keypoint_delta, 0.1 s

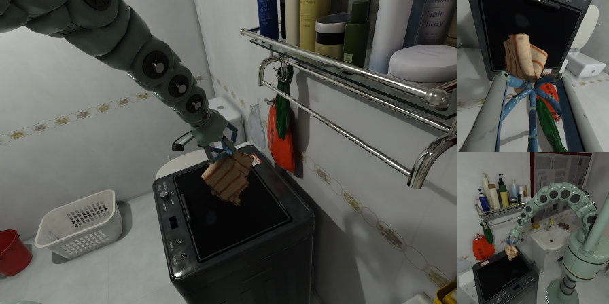R -83 442 600, 15 87 46, 41 -48 78, 2, tips 0 -12 189, 10 -3 189, 3 5 186, -2 3 186, -5 -2 187. Camera 1612, -10 59 80, 98 17 0

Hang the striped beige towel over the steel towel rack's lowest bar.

R500500500485518471515482529t500531484i460513476m479472480r520473481l534511480
